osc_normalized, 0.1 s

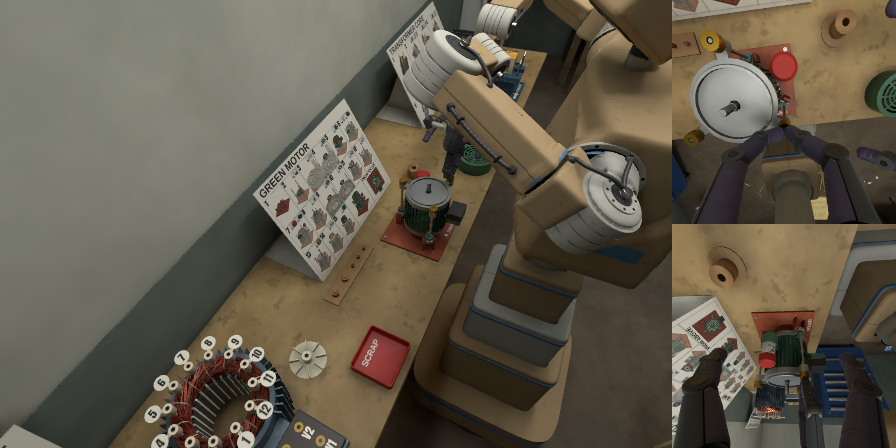R 311 -117 181, 5 54 -84, -100 9 0, 126, tips 0 -75 146, 0 74 147. L 279 -10 183, 0 0 -100, -9 -100 0, 0, tips 0 8 146, 0 -7 146. Base. Camera 124 745 862, 38 -54 -76, -87 -48 -9

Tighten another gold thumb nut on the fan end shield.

[0.000, 0.000, 0.000, 0.000, 0.000, 0.000, -0.99, 0.000, 0.000, 0.000, 0.000, 0.000, 0.000, 0.000, 0.000, 0.000, 0.000, 0.000, 0.000, 1.00, 0.000, 0.000, 0.000, 0.000, 0.000, 0.000, 0.000, 0.000, 0.000]
